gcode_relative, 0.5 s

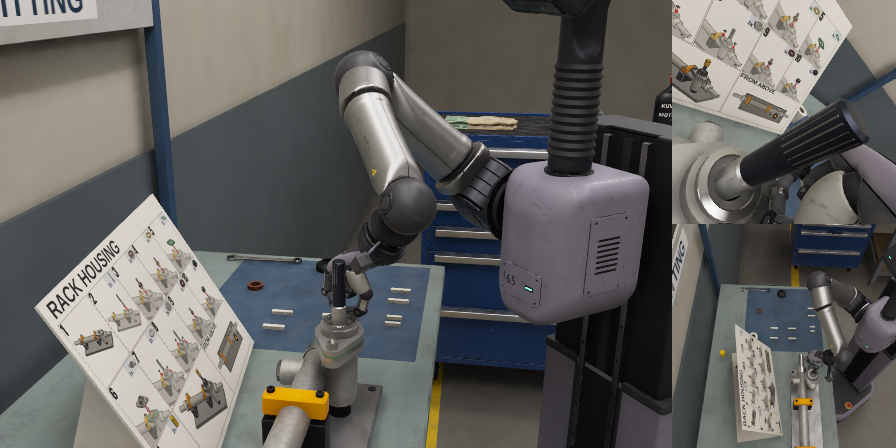R 384 -54 138, 0 0 -100, 34 -94 0, 0, tips 14 29 90, 16 46 91, 6 37 54, -8 35 48. Base. Camera 782 759 572, -41 -86 -31, -90 43 -1

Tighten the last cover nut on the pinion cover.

G91 G1 X-0.3 Y-0.1 Z0.1 A0.0 B0.0 C0.0 S15.8
M100 (thumb) -0.5 -8.9 1.1
M100 (index) -1.9 11.2 0.8
M100 (middle) 0.3 0.4 4.6
M100 (ring) 0.1 0.3 4.7
